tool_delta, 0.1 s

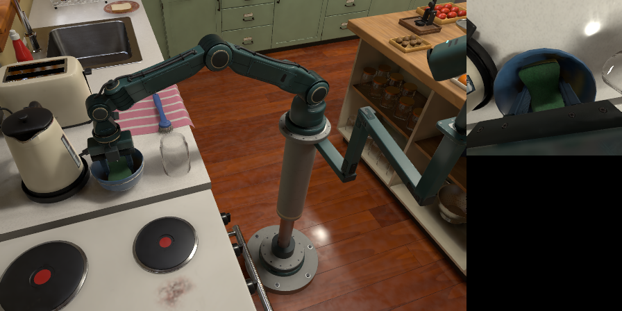R -326 700 674, 0 100 0, 95 0 31, 52. Camera 1646, 0 69 72, 100 0 0

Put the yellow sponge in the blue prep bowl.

R500500500500500500521
